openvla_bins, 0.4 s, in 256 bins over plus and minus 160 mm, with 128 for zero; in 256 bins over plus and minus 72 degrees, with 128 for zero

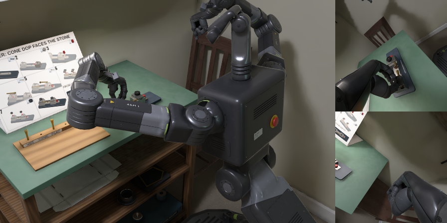R 131 -325 1503, -2 83 56, -72 -39 57, 0, tips 22 44 80, 18 48 125, 6 44 75, -10 40 66, -22 38 59. L -202 -48 1399, -2 83 55, -60 43 -67, 15, tips 22 -31 124, 25 -62 126, 6 -60 125, -10 -40 60, -21 -39 54. Camera 810, 2 -83 -55

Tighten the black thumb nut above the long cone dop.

128 128 128 128 128 128 0 128 128 128 128 128 128 128 128 128 128 128 128 128 128 128 129 128 128 128 142 137 0 127 128 128 128 128 128 128 128 128 128 128 127 128 127 126
